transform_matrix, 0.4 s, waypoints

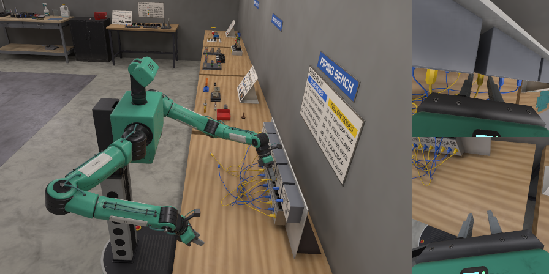R 380 -553 219, 55 27 -79, 43 -90 0, 33. L 753 -145 232, 36 -44 -82, -1 -88 47, 33. Base. Camera 387 -1402 1184, 1 87 -50, 100 1 3
right matrix: 0.714 0.430 0.553 0.380 0.337 -0.903 0.266 -0.553 0.614 -0.004 -0.789 0.219; gripper: 0.033
left matrix: 0.934 -0.007 0.358 0.753 0.162 -0.884 -0.438 -0.145 0.319 0.467 -0.825 0.232; gripper: 0.033
base: 0.000 0.000 0.000

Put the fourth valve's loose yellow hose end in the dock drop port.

right matrix: 0.714 0.430 0.553 0.381 0.337 -0.903 0.267 -0.553 0.614 -0.004 -0.789 0.219
left matrix: 0.931 -0.010 0.364 0.743 0.161 -0.885 -0.437 -0.145 0.327 0.466 -0.823 0.238
